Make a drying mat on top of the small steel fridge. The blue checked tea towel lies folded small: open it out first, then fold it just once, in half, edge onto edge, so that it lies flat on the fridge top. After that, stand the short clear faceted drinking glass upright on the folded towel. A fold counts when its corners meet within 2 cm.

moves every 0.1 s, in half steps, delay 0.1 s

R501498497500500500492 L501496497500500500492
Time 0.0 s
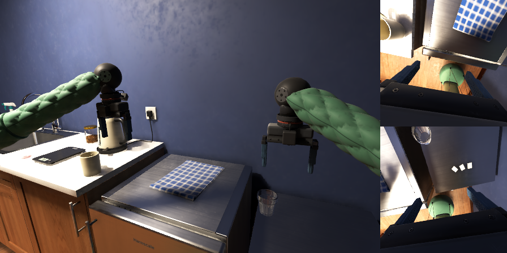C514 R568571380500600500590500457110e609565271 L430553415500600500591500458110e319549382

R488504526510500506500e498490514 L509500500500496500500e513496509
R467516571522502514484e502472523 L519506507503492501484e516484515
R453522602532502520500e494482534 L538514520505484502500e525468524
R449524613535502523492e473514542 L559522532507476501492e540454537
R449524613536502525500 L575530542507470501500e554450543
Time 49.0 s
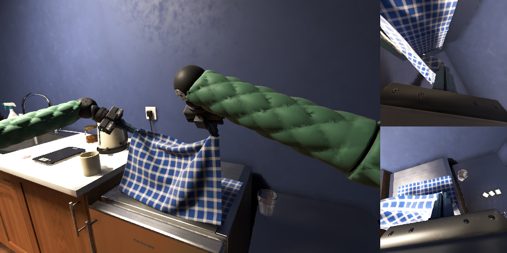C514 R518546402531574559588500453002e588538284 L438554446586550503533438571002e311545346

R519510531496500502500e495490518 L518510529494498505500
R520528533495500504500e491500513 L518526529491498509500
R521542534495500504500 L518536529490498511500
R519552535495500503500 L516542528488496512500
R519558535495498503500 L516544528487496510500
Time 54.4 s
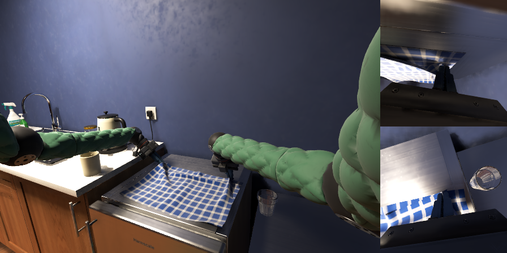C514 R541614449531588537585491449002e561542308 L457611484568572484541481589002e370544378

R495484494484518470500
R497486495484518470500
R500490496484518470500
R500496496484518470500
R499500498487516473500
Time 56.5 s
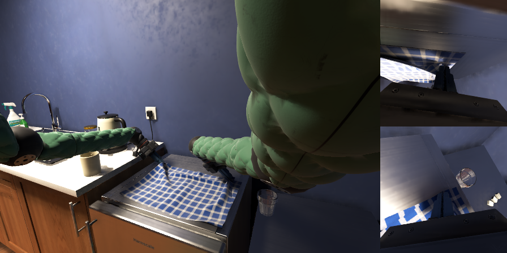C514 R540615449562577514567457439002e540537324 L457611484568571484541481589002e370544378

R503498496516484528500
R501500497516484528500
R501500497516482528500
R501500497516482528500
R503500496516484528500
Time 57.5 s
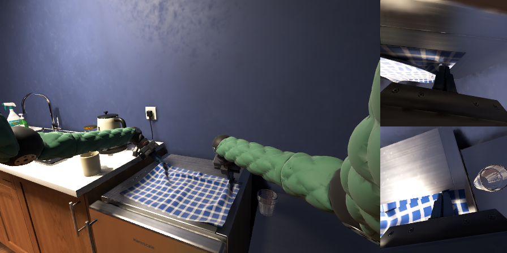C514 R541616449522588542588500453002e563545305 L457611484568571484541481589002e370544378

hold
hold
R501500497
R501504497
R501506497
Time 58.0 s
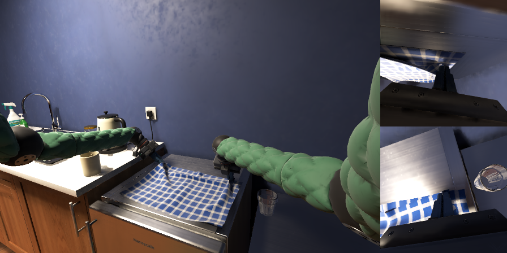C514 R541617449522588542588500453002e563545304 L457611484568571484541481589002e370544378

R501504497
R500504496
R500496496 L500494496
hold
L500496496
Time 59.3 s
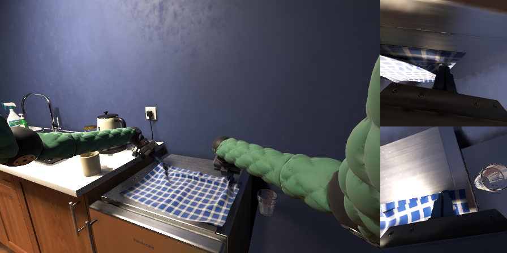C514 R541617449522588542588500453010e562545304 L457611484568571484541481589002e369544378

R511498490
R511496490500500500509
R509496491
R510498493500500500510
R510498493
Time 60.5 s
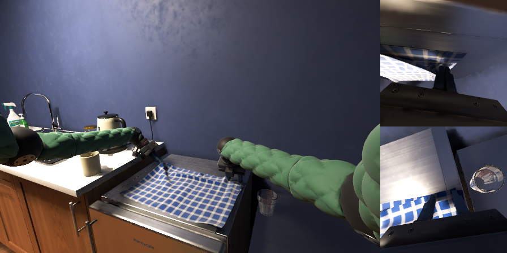C514 R545618447522588541588500453042e565546302 L457611484568571484541481589002e369544378

L503496505502500499507
L504496509504500498500
L504496509504500498520
L504496509
L505494511502500499513
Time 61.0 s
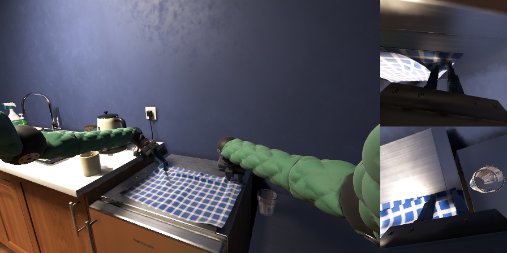C514 R545618447522588541588500453042e565546302 L458611486569571485541479588022e372543379

L504494509
L503496507503500501506
L503496505
L502494504
hold
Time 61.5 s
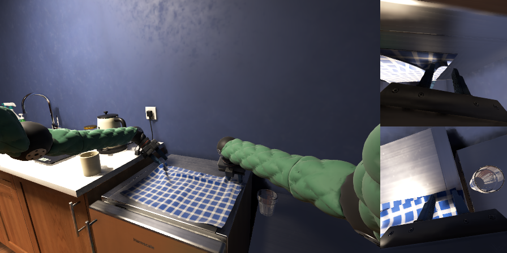C514 R545618447522588541588500453042e565546302 L459611490569571485542478588041e376541381

hold
L501496497
hold
hold
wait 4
L493494499504498503500
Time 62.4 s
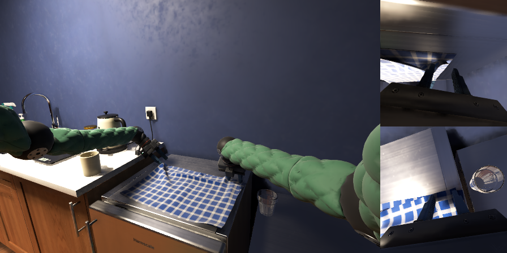C514 R545618447522588541588500453042e565546302 L459611490569571486542478588041e376541381

R501496497 L487494502506496508500
R500494496 L478492506508494516500
R500488496 L477488507509494520500
R499476494 L472474502509496520500
R498464490501500502503 L473462495508496516500
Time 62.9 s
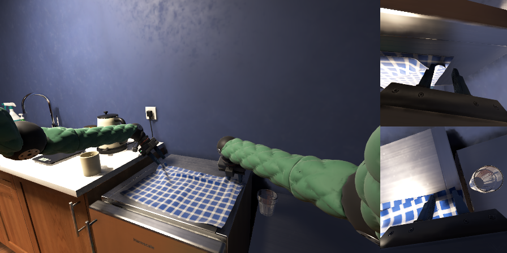C514 R545616446522588541588500453042e565546302 L454610492560579493541477588041e371541381

R496456482499502503503 L474450488507496514500
R497450475495502503506 L477442480506496513500
R495444467491504504500 L478434477505498511500e465480506
R497442461490504507500e514482507 L479432475505498511500
R498454468490504507500 L485444478503498507500
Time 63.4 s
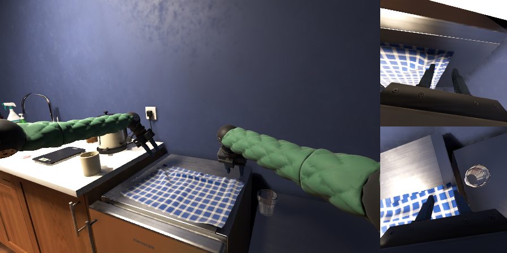C514 R544605440521591537587500451048e570544299 L448597488550586499541477588041e356538379

R500466476491502504500 L490458483503498505500
R499484485 L495480489
hold
L501496497
hold
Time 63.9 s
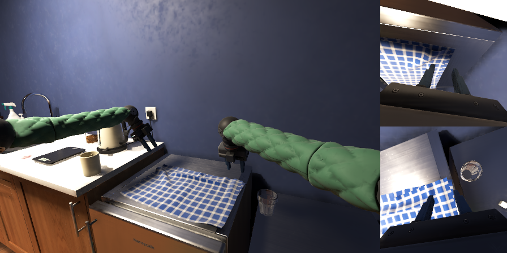C514 R544599437519593533587500450048e574542298 L446590486547588501541477588041e349536379

hold
hold
hold
R500496496
hold
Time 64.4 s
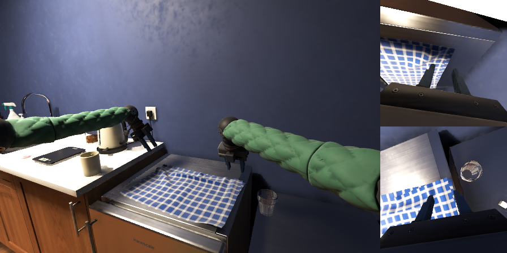C514 R544599437519593533587500450048e574542297 L446590486547588501541477588041e349535379

hold
hold
R503500501502500499497 L511502499500500500497
R507506506504500498483 L524510500503500501485
R512516512504498498500 L547524500
R515522517505498497485 L564534500504500503472
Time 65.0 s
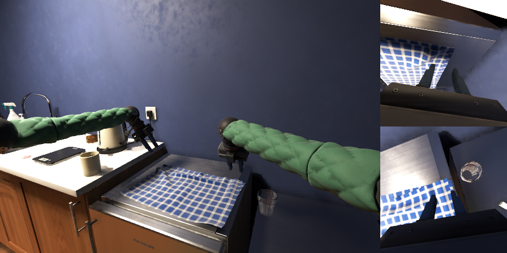C514 R544600437519592533587500450031e574542298 L448591486547588501541477588041e351536379

R518526520507498497500 L577540503504498503500
R519528522509498496484 L580542504505498502460
R518528520509496496500 L576542502506498504500
R514526520507496497500 L571542500
R512526516505498497500 L555538500
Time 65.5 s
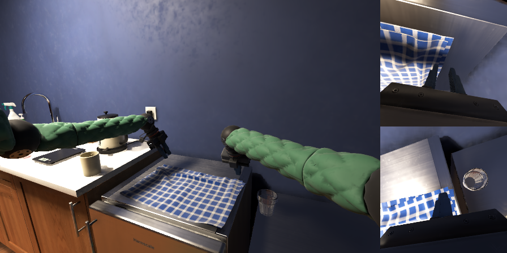C514 R549608443521590539588500452000e571543299 L467603488545589504541475588016e368540381

R510524513 L538536502503500501500
R509522509502500499500 L524534500
R506518508 L519530498
R504514505 L508522498
R503508501 L508512498
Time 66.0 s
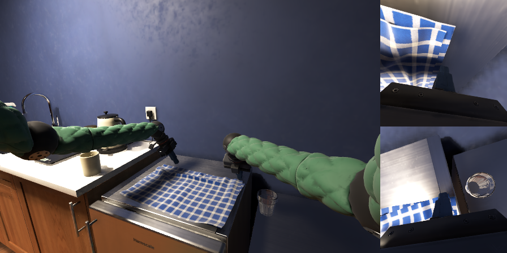C514 R551615447522588541588500453000e567544301 L476613488545589505541474588000e380541381

R504502498 L504504498
hold
L498496496
hold
hold
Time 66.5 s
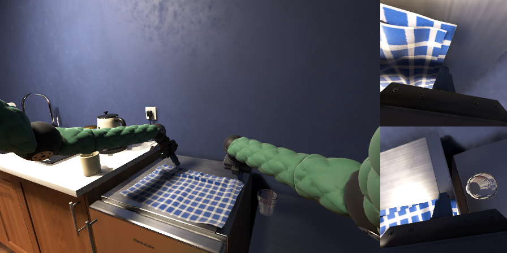C514 R552616448522588542588500453000e566545302 L478616489545589505541474587000e383542381

hold
R502498499
R500498500 L499494498
hold
hold
hold
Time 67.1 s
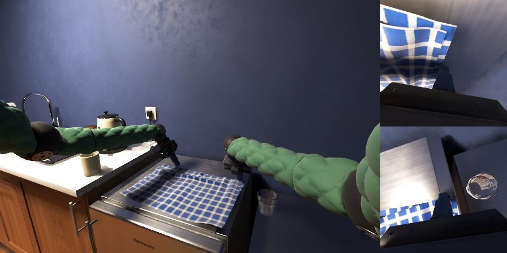C514 R552617448522588542588500453000e566545302 L477616489544589505541474588000e382542381

hold
L501496497
R501498497 L501500497
R501500497 L501504497
R501500497 L501504497
R502500499 L503502496
hold
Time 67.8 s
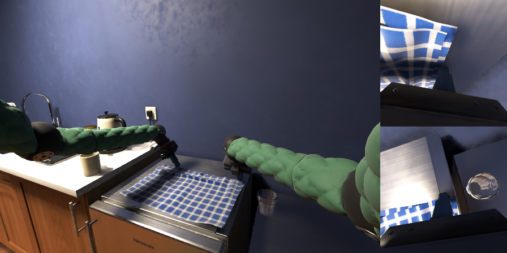C514 R552617448522588542588500453000e566545302 L477617489544589505541474588000e383542381

R501498497 L503498496
R501498497 L501498497
R501500497 L503498496
R505500496
R508500494 L501500497
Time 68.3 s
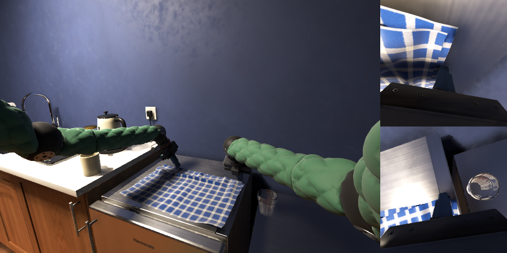C514 R552618449522588542588500453000e565545302 L478617489545589506541474588000e384542381

R510500493
R510500493
R510500493
R507500492
R506500493
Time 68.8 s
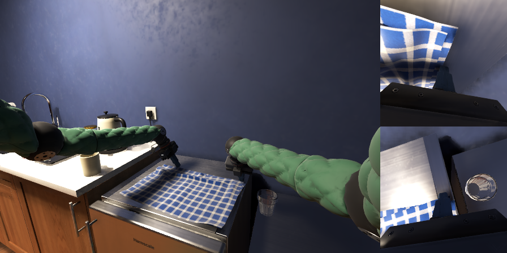C514 R554618448522588542588500453000e566545302 L478618489545589506541474588000e385542381

hold
hold
hold
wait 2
R500496496 L500494496
R502488495 L498486496
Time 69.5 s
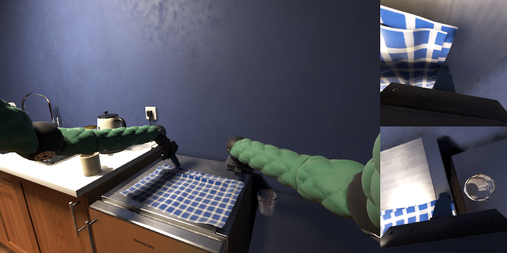C514 R554618447522588542588500453000e567545301 L478618489545589505541474588000e385542381

R503476492 L496474495
R506466488502498499519 L489458492501500502509
R516466477502494499500 L481446487
R528468465502492499540 L472436482501500502520
R538474455504488498540 L461426479499498503500
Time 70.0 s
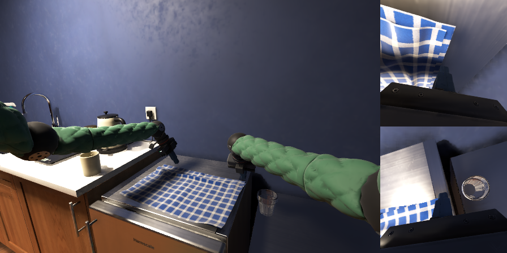C514 R556613445522588543589500455003e571544298 L476611488544590506541474587000e378541381

R545480450504486500540 L456422477497498504533
R550490447506484499532e545494454 L453422476497500504500e458478509
R549496450506482499528e543492455 L454424473497500504508
R544516453505482497500e533498458 L459428471500500504500
R540530459508480498515 L465434468500500504503
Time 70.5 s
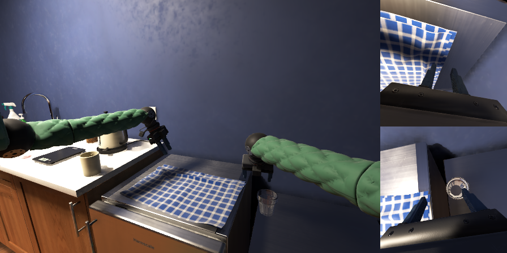C514 R567609433517586549594500466092e585543283 L465592482541591505541476588035e360538380

R532542465508480498500 L472444469500500504500
R528542471508482498503 L476450474
R522536476506486499500 L483462479501498502500
R515522484504490498500 L490474485
R507508492 L496486491
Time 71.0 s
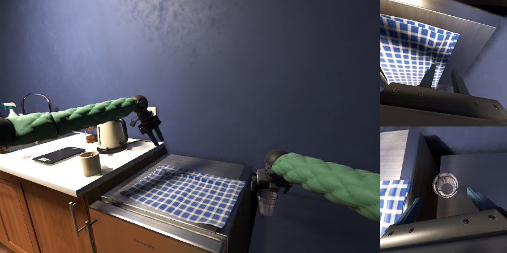C514 R575619425510582556598500482110e591545271 L457578475538592507541477588038e349535379

R502502495 L498492496
hold
hold
R501508506
R503524516
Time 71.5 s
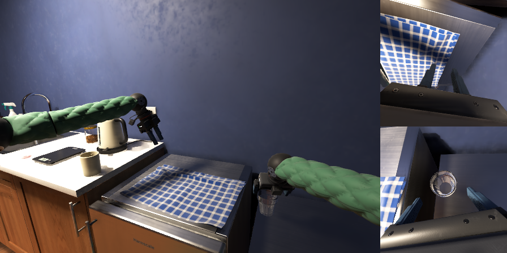C514 R576620424509582557599500484110e591545270 L457577475538592507541477588038e348535379

R505542529
R508554536
R507558539
R508554536e445504570
R505544529
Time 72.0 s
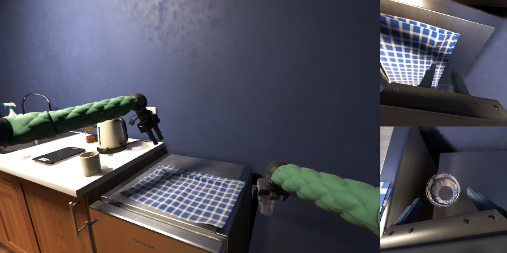C514 R578632432509582557599500484110e583548280 L457577475538592507541477588038e348535379

R506534522
R504524514
R502514510
hold
R499500498
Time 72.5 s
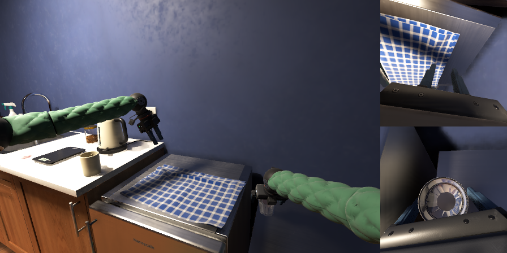C514 R579641439509582557599500484110e576548288 L457577475538592507541477588038e348535379

hold
R499496498501500502460
R499496498501500502460
R498496496500500500460
R500496496500500500461
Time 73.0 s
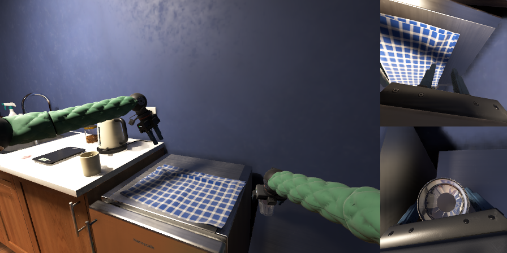C514 R579642439509582557599501484089e575548289 L457577475538592507541477588038e348535379

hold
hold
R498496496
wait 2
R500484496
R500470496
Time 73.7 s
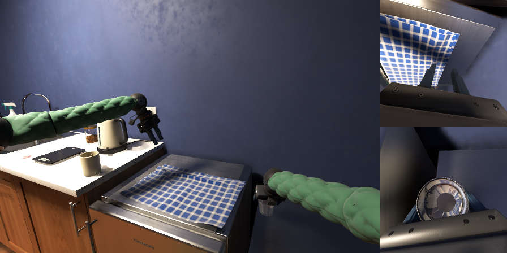C514 R579642439509582557599501484083e575549289 L457577475538592507541477588038e348535379

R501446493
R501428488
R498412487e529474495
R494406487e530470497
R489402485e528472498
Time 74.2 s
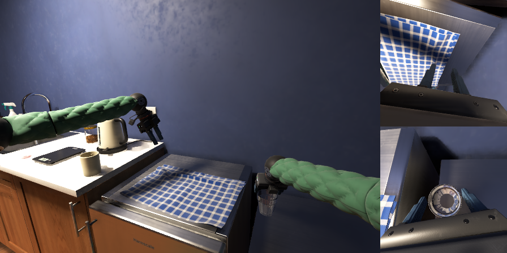C514 R579625437509582557599500484085e583545284 L457577475538592507541477588038e347535379

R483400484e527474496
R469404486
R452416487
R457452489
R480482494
